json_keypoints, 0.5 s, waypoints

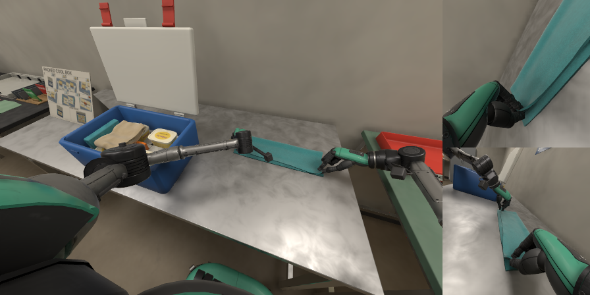R 582 -211 849, -12 42 -90, 47 82 33, 0, tips 14 39 125, 17 51 126, 7 45 63, -10 43 56, -22 42 51. L 604 135 846, 20 38 -90, -98 13 -16, 0, tips 18 -36 126, 22 -50 125, 4 -49 125, -12 -47 122, -28 -49 109. Base. Head 20 40. Camera 120 29 1332, 66 26 -71, 34 -94 -3
{"right": {"points": [596.1, -261.6, 956.7, 577.6, -218.8, 845.7, 587.0, -202.4, 852.2], "thumb": [14.4, 39.3, 125.2], "index": [16.6, 51.5, 125.6], "middle": [6.6, 44.8, 63.1], "ring": [-10.0, 43.0, 55.7], "little": [-21.9, 41.7, 50.8]}, "left": {"points": [580.2, 89.0, 954.5, 593.9, 136.2, 844.5, 613.4, 133.5, 847.7], "thumb": [17.5, -36.1, 125.9], "index": [22.4, -49.6, 125.4], "middle": [3.6, -48.7, 125.5], "ring": [-12.4, -46.6, 122.0], "little": [-28.0, -49.4, 109.4]}, "base": [0.0, 0.0, 0.000], "head": [0.351, 0.697]}

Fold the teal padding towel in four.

{"right": {"points": [595.3, -262.1, 957.3, 574.3, -223.5, 844.6, 588.5, -198.7, 854.4], "thumb": [15.4, 26.3, 124.9], "index": [14.8, 68.2, 125.8], "middle": [6.6, 42.5, 71.8], "ring": [-9.9, 40.6, 62.0], "little": [-22.0, 39.3, 56.7]}, "left": {"points": [580.6, 89.1, 955.0, 583.4, 137.8, 843.4, 624.4, 132.3, 849.9], "thumb": [15.5, -25.0, 124.4], "index": [21.3, -67.9, 125.9], "middle": [3.9, -63.9, 125.2], "ring": [-12.4, -67.6, 121.9], "little": [-28.2, -71.1, 109.5]}, "base": [0.0, -0.2, 0.000]}
